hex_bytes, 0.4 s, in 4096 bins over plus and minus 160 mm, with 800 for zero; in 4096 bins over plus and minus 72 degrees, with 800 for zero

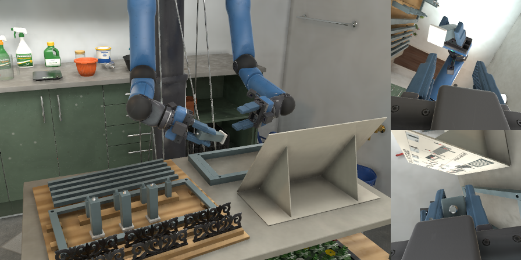R 49 432 1036, 92 40 1, -40 92 -4, 29. L 150 408 1137, -78 2 -63, 17 -95 -25, 56. Base. Camera 1492, 1 37 93, 100 -2 0

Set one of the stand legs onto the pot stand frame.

6F068A8919457CB964FFF7E582181C7E47F681A67A800800800
